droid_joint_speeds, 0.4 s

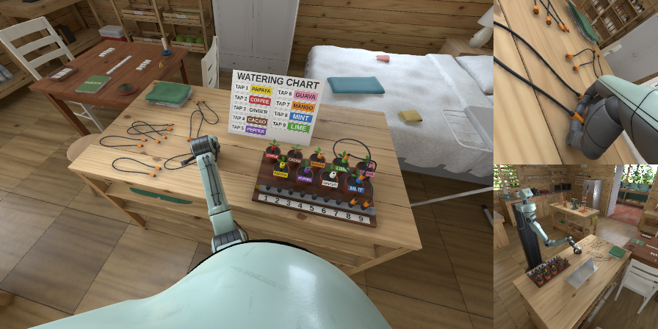R joints -33 23 93 -12 -76 -3, 645 317 819, 14 -18 -97, 86 50 3, 1, tips 22 41 128, 25 69 129, 8 52 85, -13 49 75. Torso joints 575. Base. Camera 102 18 1548, 59 15 -79, 25 -97 0

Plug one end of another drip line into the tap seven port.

[0.00, 0.02, 0.04, 0.00, -0.06, -0.01, 1.00, 0.002, 0.010, -0.003, 0.001, -0.010, -0.004, 0.000, 0.000, -0.013, 0.000, 0.003, -0.010, 0.000, 0.000, 0.000, 0.000]
